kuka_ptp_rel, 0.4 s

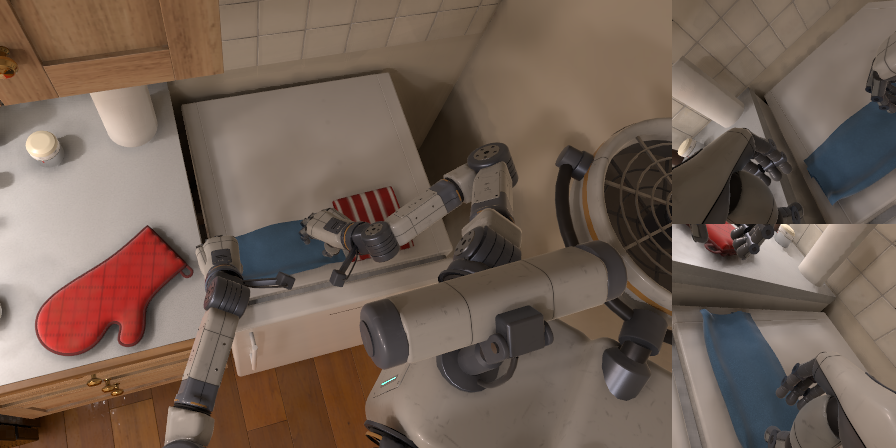R joints 11 65 -57 136 2 -73 83, 327 -195 63, 4 0 -100, 99 -15 4, 32, tips 15 24 124, 21 70 125, 4 70 125, -12 71 122, -27 73 109. L joints 70 29 -87 102 52 -52 32, 448 -36 138, 3 -2 -100, -66 75 -4, 32, tips 15 -23 124, 21 -71 125, 4 -71 125, -13 -71 122, -28 -73 109. Torso joints 681. Camera 228 232 1252, 7 -38 -92, -86 -48 14

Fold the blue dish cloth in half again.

R: PTP_REL {A1 -4.49, A2 -5.35, A3 -0.14, A4 0.63, A5 -6.49, A6 -13.80, A7 11.92}
R: GRIP(31.5)
L: PTP_REL {A1 -6.69, A2 -4.63, A3 -2.07, A4 -5.02, A5 -9.77, A6 2.69, A7 4.70}
L: GRIP(32.7)
